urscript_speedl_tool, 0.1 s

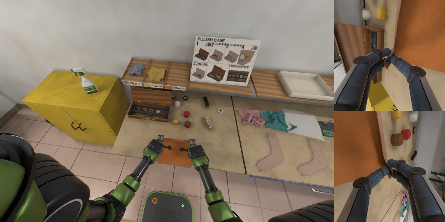R 179 898 385, 12 57 81, 8 -82 57, 0, tips 0 -5 146, 12 5 148, -12 5 148. L -39 900 418, 12 57 82, -8 82 -56, 0, tips 0 5 147, 12 -5 148, -12 -5 148. Base. Camera 1811, 0 80 60, 100 0 0

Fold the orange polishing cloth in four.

speedl(in_tool([-0.001, 0.042, 0.062, 0.00, 0.00, 0.00]), a=5) # right
rq_move(255) # right
set_thumb([0.000, 0.000, 0.000]) # right
set_index([0.000, 0.000, 0.000]) # right
set_middle([0.000, 0.000, 0.000]) # right
speedl(in_tool([0.002, -0.044, 0.062, 0.00, 0.00, 0.00]), a=5) # left
rq_move(255) # left
set_thumb([0.000, 0.000, 0.000]) # left
set_index([0.000, 0.000, 0.000]) # left
set_middle([0.000, 0.000, 0.000]) # left
set_base([0.000, 0.000, 0.00])
